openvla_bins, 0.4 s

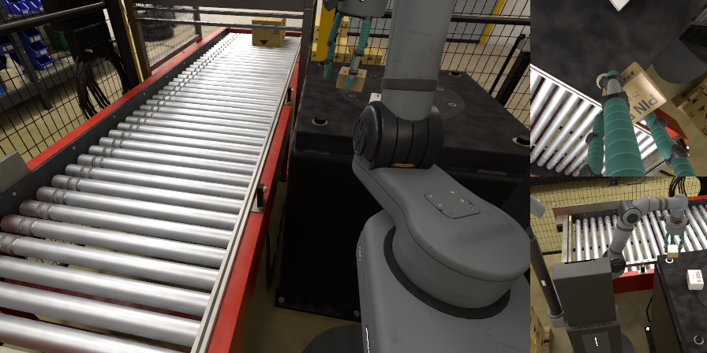R 194 -251 709, -9 77 63, 93 29 -22, 64. Base. Camera 622, 2 -78 -63

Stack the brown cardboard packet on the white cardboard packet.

199 104 152 128 127 126 50 128 128 128
